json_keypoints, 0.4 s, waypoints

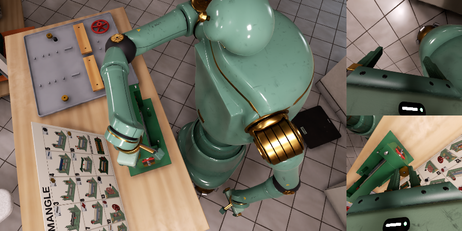R 438 106 1035, 0 0 -100, 51 86 0, 24. L 75 344 423, 1 1 -100, 0 -100 -1, 110. Base. Camera 402 331 1765, -15 -39 -91, -94 35 1
{"right": {"points": [437.8, 106.0, 1155.0, 427.0, 87.1, 1035.0, 449.3, 124.6, 1035.0]}, "left": {"points": [73.7, 343.3, 543.0, 74.9, 278.9, 422.7, 74.9, 408.9, 423.4]}, "base": [0.0, 0.0, 0.000]}

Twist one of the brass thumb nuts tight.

{"right": {"points": [437.4, 105.7, 1154.7, 427.7, 104.4, 1034.7, 447.5, 107.0, 1034.7]}, "left": {"points": [73.7, 342.8, 543.1, 74.8, 278.5, 422.8, 74.9, 408.5, 423.5]}}
